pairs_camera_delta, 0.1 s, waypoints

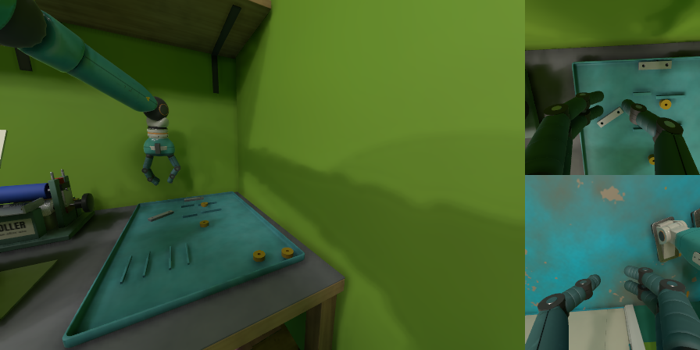R 99 777 -323, 0 98 19, -41 -17 90, 33, tips 0 -26 146, 12 24 147, -12 24 147. L -352 15 620, -8 95 32, 93 -4 36, 25, tips 0 22 146, 12 -20 147, -12 -20 147. Base. Head 46 11. Camera 1048, 0 -98 -19

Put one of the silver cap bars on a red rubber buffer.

R: position x=+0 y=+0 z=+0 rotation rx=-0.1 ry=+0.0 rz=-0.1 grip=+1 thumb thumb_x=+0 thumb_y=+0 thumb_z=+0 index index_x=+0 index_y=+0 index_z=+0 middle middle_x=+0 middle_y=+0 middle_z=+0 | L: position x=+23 y=+12 z=+18 rotation rx=-1.0 ry=+21.0 rz=+7.1 grip=-1 thumb thumb_x=+0 thumb_y=+0 thumb_z=+0 index index_x=+0 index_y=+1 index_z=+0 middle middle_x=+0 middle_y=+0 middle_z=+0 | base forward=+1 left=+0 turn_left=+0.0 | head pan=+0.0 tilt=-0.9
